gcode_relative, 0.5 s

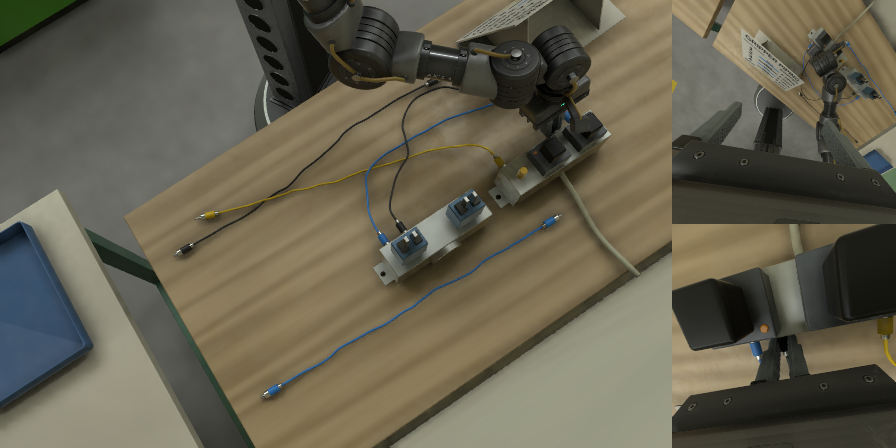R 581 -135 40, 21 -2 -98, -47 -88 -8, 12. L 456 1 571, 0 0 -100, 0 -100 0, 110. Base. Camera 535 -691 1111, -19 18 -96, 87 48 -8

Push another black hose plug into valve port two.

T1 G91 G1 X4.7 Y-1.8 Z0.0 A0.0 B0.0 C0.0 S0.0
T2 G91 G1 X0.0 Y0.2 Z-0.2
